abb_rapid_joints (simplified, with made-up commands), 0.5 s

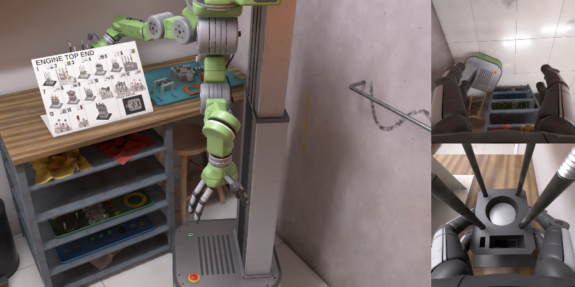R joints 52 30 38 15 79 -94 28, 590 -534 903, 67 38 -64, 50 -87 0, 75, tips 18 -47 146, 18 44 146, -18 44 146, -18 -47 147. L joints 87 -57 87 81 124 143 -122, 96 468 924, 0 0 -100, 93 37 0, 126, tips 18 74 147, 18 -74 147, -18 -74 147, -18 74 147. Torso joints 735. Base. Camera 225 1472 1782, -10 -84 -54, -99 10 2
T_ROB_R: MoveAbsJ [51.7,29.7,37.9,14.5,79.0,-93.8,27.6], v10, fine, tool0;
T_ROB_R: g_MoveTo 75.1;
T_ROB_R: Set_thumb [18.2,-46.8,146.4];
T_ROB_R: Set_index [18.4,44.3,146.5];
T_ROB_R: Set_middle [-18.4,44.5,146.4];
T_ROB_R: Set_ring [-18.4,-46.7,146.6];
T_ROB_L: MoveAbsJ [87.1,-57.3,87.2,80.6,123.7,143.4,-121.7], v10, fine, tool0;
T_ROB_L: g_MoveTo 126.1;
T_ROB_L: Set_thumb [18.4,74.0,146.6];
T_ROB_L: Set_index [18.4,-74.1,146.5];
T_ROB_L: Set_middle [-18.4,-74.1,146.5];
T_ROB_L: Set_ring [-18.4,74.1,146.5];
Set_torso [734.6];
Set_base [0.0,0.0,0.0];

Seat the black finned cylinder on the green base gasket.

T_ROB_R: MoveAbsJ [51.7,30.1,37.4,14.5,79.0,-93.6,27.3], v10, fine, tool0;
T_ROB_R: g_MoveTo 90.7;
T_ROB_R: Set_thumb [18.2,-56.5,146.3];
T_ROB_R: Set_index [18.4,55.8,146.6];
T_ROB_R: Set_middle [-18.4,55.0,146.5];
T_ROB_R: Set_ring [-18.4,-56.5,146.4];
T_ROB_L: MoveAbsJ [87.0,-57.3,87.2,80.6,123.7,143.4,-121.7], v10, fine, tool0;
